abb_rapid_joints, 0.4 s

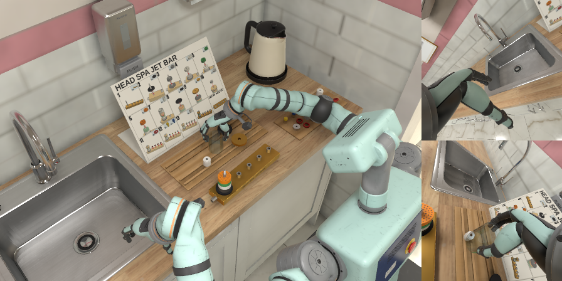R joints 97 28 -46 79 97 -98 53, 584 56 138, 0 0 -100, 73 69 0, 45, tips 13 10 105, 20 68 105, 6 68 106. L joints 133 125 -77 115 137 -125 84, 356 479 272, 0 1 -100, -91 -42 -1, 81, tips 13 10 103, 18 -89 104, 3 -90 105. Torso joints 178. Base. Camera -88 690 1118, 50 -46 -73, -68 -73 -1
T_ROB_R: MoveAbsJ [97.0,28.1,-45.7,79.2,97.2,-98.1,52.6], vmax, fine, tool0;
T_ROB_R: g_MoveTo 45.1;
T_ROB_R: Set_thumb [13.0,10.1,104.5];
T_ROB_R: Set_index [20.0,68.1,105.3];
T_ROB_R: Set_middle [5.6,67.5,105.8];
T_ROB_L: MoveAbsJ [132.9,124.8,-76.5,114.6,136.5,-125.4,83.5], vmax, fine, tool0;
T_ROB_L: g_MoveTo 80.6;
T_ROB_L: Set_thumb [12.7,10.3,103.3];
T_ROB_L: Set_index [17.8,-89.0,104.3];
T_ROB_L: Set_middle [3.4,-89.5,105.2];
Set_torso [178.4];
Set_base [0.0,0.0,0.0];

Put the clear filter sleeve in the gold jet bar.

T_ROB_R: MoveAbsJ [103.6,26.5,-47.1,87.1,104.5,-102.4,62.6], vmax, fine, tool0;
T_ROB_R: g_MoveTo 30.2;
T_ROB_R: Set_thumb [13.2,24.3,102.5];
T_ROB_R: Set_index [19.6,63.7,105.1];
T_ROB_R: Set_middle [5.5,57.5,103.9];
Set_base [-0.2,0.0,0.0];
